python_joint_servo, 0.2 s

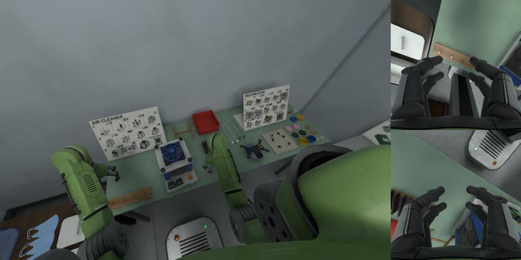R joints 4 -29 49 84 133 130 8, 393 -216 123, 0 0 -100, -52 85 1, 40, tips 18 -28 147, 18 28 147, -18 28 147, -18 -28 146. L joints 19 -24 70 64 124 142 -143, 437 322 210, 0 0 -100, 37 -93 0, 51, tips 18 33 147, 18 -33 147, -18 -33 147, -18 33 146. Torso joints 847. Base. Head -17 52. Camera 104 -23 888, 59 -19 -78, -30 -95 0
right.servo_j([0.064, -0.511, 0.848, 1.464, 2.327, 2.267, 0.143])
right.gripper.move(0.040)
right.move_thumb(0.018, -0.028, 0.147)
right.move_index(0.018, 0.028, 0.147)
right.move_middle(-0.018, 0.028, 0.147)
right.move_ring(-0.018, -0.028, 0.146)
left.servo_j([0.337, -0.421, 1.229, 1.116, 2.168, 2.484, -2.496])
left.gripper.move(0.051)
left.move_thumb(0.018, 0.033, 0.147)
left.move_index(0.018, -0.033, 0.147)
left.move_middle(-0.018, -0.033, 0.147)
left.move_ring(-0.018, 0.033, 0.146)
torso.move(0.847)
base.move(0.000, 0.000, 0.000)
head.move(-0.304, 0.901)

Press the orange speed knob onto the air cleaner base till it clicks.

right.servo_j([0.127, -0.510, 0.878, 1.447, 2.306, 2.292, 0.063])
left.servo_j([0.336, -0.422, 1.229, 1.117, 2.168, 2.484, -2.496])
left.move_ring(-0.018, 0.034, 0.147)
